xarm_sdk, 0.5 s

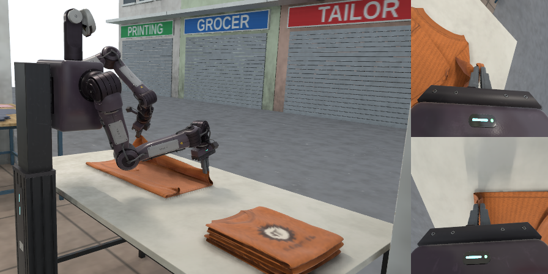R 552 -283 74, 24 2 -97, -97 -7 -24, 4. L 520 238 164, 21 62 -76, 83 29 47, 4. Base. Camera -579 -1485 524, 67 72 -18, 74 -67 5
right.set_servo_cartesian([552.3, -283.1, 73.9, -165.9, -0.1, -86.1])
right.set_gripper_position(28)
left.set_servo_cartesian([520.0, 237.9, 164.3, 148.1, -27.2, 125.0])
left.set_gripper_position(31)
base.move(0.0, 0.0, 0.0)

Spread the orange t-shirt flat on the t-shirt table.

right.set_servo_cartesian([527.5, -285.4, 64.5, -159.5, -0.1, -86.1])
right.set_gripper_position(0)
left.set_servo_cartesian([466.1, 233.9, 139.0, 147.8, -27.0, 132.7])
left.set_gripper_position(47)
